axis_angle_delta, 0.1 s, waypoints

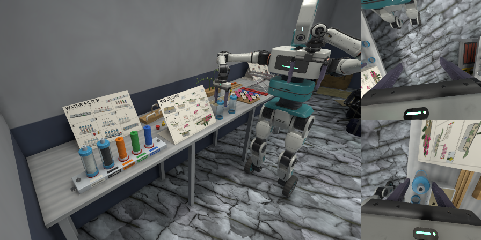R 446 -322 933, 0 0 -100, 0 -100 0, 76. L 406 170 1186, 0 0 -100, 0 100 0, 128. Base. Camera 1547 471 1516, -58 -66 -48, -74 67 -2

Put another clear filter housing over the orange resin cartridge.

right position: 0.0 0.0 0.1; rotation: -0.31 -0.31 -0.90 0.8
base: 0.0 0.0 0.0
